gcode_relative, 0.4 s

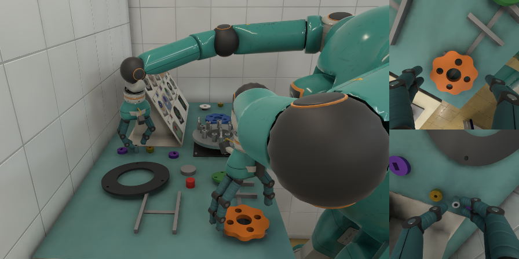R 626 -103 39, 8 -13 -99, 84 55 -1, 23, tips 0 -20 145, 12 19 146, -12 19 146. L 298 199 45, 1 0 -100, -78 -62 -1, 119, tips 0 69 145, 12 -67 147, -12 -67 147. Base. Camera 325 733 452, 13 -91 -39, -99 -14 0

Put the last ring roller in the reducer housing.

T1 G91 G1 X1.1 Y-0.6 Z-13.5
T2 G91 G1 X-1.7 Y-0.3 Z-15.0 A0.0 B0.0 C0.0 S118.3
